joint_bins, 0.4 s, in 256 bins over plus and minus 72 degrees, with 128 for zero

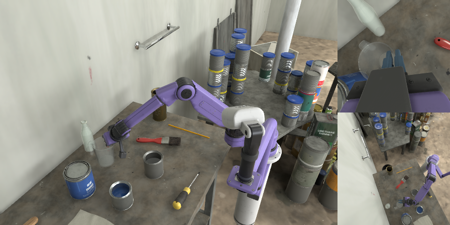R joints -34 -4 43 84 -53 45 101, 592 301 109, 59 -25 -77, -44 -90 -5, 10. Camera -70 960 902, 40 -71 -58, -88 -48 -2

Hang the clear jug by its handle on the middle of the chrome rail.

134 129 104 136 138 134 108 0
